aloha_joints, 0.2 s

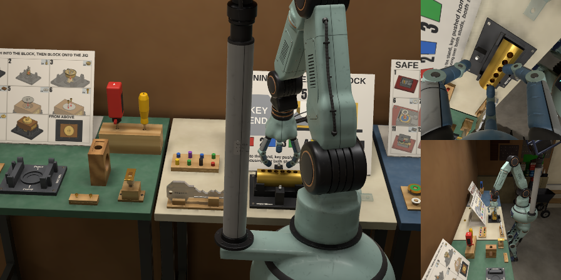R joints -16 18 134 -7 20 -156, 345 97 108, 7 0 -100, -100 2 -7, 59, tips 0 -49 147, 28 16 147, -28 16 147. Torso joints 318. Base. Camera -1268 193 1163, 85 5 -53, 7 -100 1
[-0.286, 0.311, 2.345, -0.123, 0.353, -2.723, 0.41, 0.000, -0.049, 0.147, 0.028, 0.016, 0.147, -0.028, 0.016, 0.147, 0.318, 0.000, 0.000, 0.000]

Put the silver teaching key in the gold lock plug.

[-0.297, 0.298, 2.335, -0.101, 0.382, -2.654, 0.36, 0.000, -0.037, 0.147, 0.027, 0.016, 0.146, -0.027, 0.016, 0.146, 0.318, 0.000, 0.000, 0.000]
